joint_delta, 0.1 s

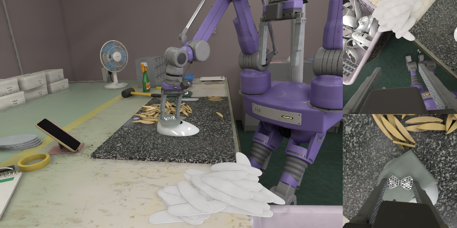R joints -2 21 130 -8 76 103, 447 -193 60, 10 -13 -99, -98 15 -12, 54. L joints 5 -8 90 1 82 -5, 360 210 289, 0 0 -100, 0 -100 0, 80. Torso joints 280. Camera 922 566 357, -51 -80 -31, -83 55 -6

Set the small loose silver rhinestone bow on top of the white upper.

R500500500500500500514
